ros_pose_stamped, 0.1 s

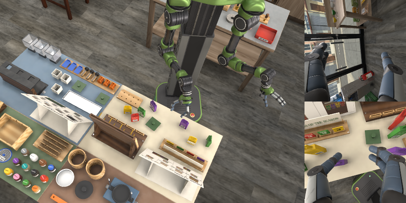R 491 -148 970, 44 -39 -81, -61 -79 4, 65, tips 0 -42 145, 12 40 146, -12 41 146. L 443 523 1060, 67 56 -50, -38 -32 -87, 126, tips 0 75 145, 12 -74 147, -12 -74 147. Base. Camera 1331 -444 2602, -49 6 -87, -1 100 8
right_pose: {position: {x: 0.4915, y: -0.1475, z: 0.9700}, orientation: {x: 0.901, y: -0.302, z: 0.287, w: 0.121}}
right_gripper: {position: 0.0652}
right_thumb: {thumb_x: 0.0000, thumb_y: -0.0417, thumb_z: 0.1453}
right_index: {index_x: 0.0115, index_y: 0.0404, index_z: 0.1464}
right_middle: {middle_x: -0.0115, middle_y: 0.0408, middle_z: 0.1463}
left_pose: {position: {x: 0.4431, y: 0.5232, z: 1.0599}, orientation: {x: -0.783, y: 0.367, z: -0.212, w: 0.455}}
left_gripper: {position: 0.1261}
left_thumb: {thumb_x: 0.0000, thumb_y: 0.0752, thumb_z: 0.1454}
left_index: {index_x: 0.0115, index_y: -0.0741, index_z: 0.1465}
left_middle: {middle_x: -0.0115, middle_y: -0.0741, middle_z: 0.1465}
base: {forward: 0.0000, left: 0.0000, turn_left: 0.000}

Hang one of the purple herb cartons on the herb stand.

right_pose: {position: {x: 0.4801, y: -0.0759, z: 0.9567}, orientation: {x: 0.900, y: -0.299, z: 0.299, w: 0.105}}
right_gripper: {position: 0.0655}
right_thumb: {thumb_x: 0.0000, thumb_y: -0.0420, thumb_z: 0.1453}
right_index: {index_x: 0.0115, index_y: 0.0413, index_z: 0.1462}
right_middle: {middle_x: -0.0115, middle_y: 0.0412, middle_z: 0.1463}
left_pose: {position: {x: 0.4430, y: 0.5230, z: 1.0601}, orientation: {x: -0.783, y: 0.367, z: -0.212, w: 0.455}}
